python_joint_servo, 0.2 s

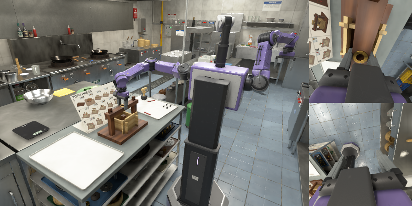R joints 153 -8 -29 77 50 -100 4, 528 -363 458, 0 0 -100, 0 -100 0, 94. L joints 129 84 -122 95 117 -99 -150, -266 568 198, 0 0 -100, -1 -100 0, 48. Torso joints 838. Base. Camera -1225 -269 805, 78 46 -42, 52 -86 2
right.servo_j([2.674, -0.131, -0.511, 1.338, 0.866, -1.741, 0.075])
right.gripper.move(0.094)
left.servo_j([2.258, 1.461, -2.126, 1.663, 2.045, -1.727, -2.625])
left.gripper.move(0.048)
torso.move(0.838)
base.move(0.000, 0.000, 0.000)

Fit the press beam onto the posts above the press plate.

left.servo_j([2.259, 1.462, -2.125, 1.661, 2.044, -1.726, -2.623])
left.gripper.move(0.066)
